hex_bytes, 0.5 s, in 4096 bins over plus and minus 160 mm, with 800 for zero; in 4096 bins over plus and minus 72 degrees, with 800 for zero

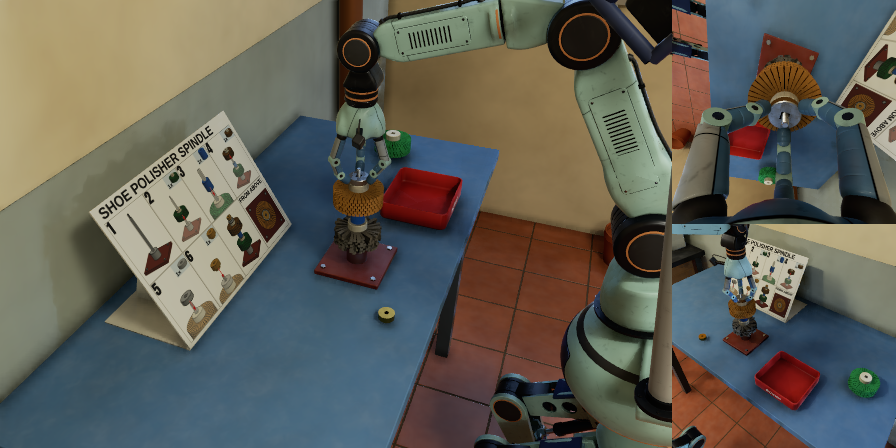R 43 596 1014, 0 100 0, -82 0 57, 34, tips 0 -25 146, 23 14 147, -20 12 146. Camera 815, 0 58 82, 100 0 0

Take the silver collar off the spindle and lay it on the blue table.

7FF8056E4800800800DD28008008047FC7F68058047F07FD
